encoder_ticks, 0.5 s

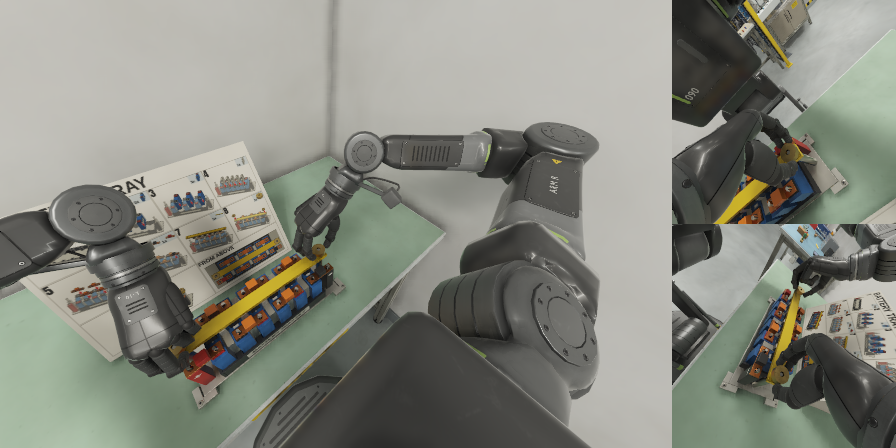R joints 115 82 -113 128 117 -59 -45, 314 -239 124, 0 0 -100, 11 99 0, 26, tips 14 27 124, 25 69 126, 7 68 126, -9 40 58, -22 39 53. L joints 98 21 -95 101 128 -99 -109, 313 56 125, 0 0 -100, 98 -18 0, 27, tips 16 -25 125, 25 -66 126, 6 -67 125, -9 -40 58, -22 -41 53. Torso joints 261. Base. Head -42 45. Camera 83 -59 529, 48 -47 -74, -67 -74 4
3362,2976,761,3507,3376,1380,1531,26,14,27,124,25,69,126,7,68,126,-9,40,58,-22,39,53,3160,2283,972,3198,3504,926,812,27,16,-25,125,25,-66,126,6,-67,125,-9,-40,58,-22,-41,53,261,0,0,2048,1571,2561

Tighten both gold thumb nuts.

3311,2737,779,3328,3552,1068,909,33,15,28,124,24,66,126,7,67,126,-10,41,66,-21,39,59,3190,2490,935,3347,3485,1301,1317,34,15,-27,124,24,-67,125,6,-68,125,-10,-41,66,-21,-39,60,262,0,0,2048,1573,2561
